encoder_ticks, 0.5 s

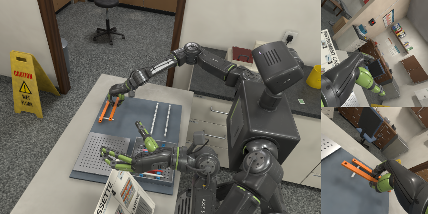R joints 91 38 -104 82 56 -49 60, 650 -203 951, 10 1 -99, 99 1 10, 9, tips 15 34 124, 24 58 126, 6 58 125, -10 40 59, -21 40 54. L joints 45 50 5 137 36 -86 127, 470 302 1334, 83 -56 3, -56 -82 10, 96, tips 15 12 123, 21 -106 124, 4 -106 125, -13 -107 122, -28 -104 102. Torso joints 443. Base. Camera 355 696 1839, 5 -72 -69, -98 -15 9
3088,2483,861,2976,2684,1495,2733,9,15,34,124,24,58,126,6,58,125,-10,40,59,-21,40,54,2559,2620,2109,3607,2458,1065,3498,96,15,12,123,21,-106,124,4,-106,125,-13,-107,122,-28,-104,102,443,0,0,2048

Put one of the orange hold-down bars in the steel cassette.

3114,2444,861,3178,2594,1336,2943,0,17,51,119,23,50,123,6,50,122,-11,41,56,-21,41,52,2560,2619,2108,3606,2458,1065,3498,96,15,12,123,21,-106,124,4,-106,125,-13,-107,122,-28,-104,102,442,0,0,2048
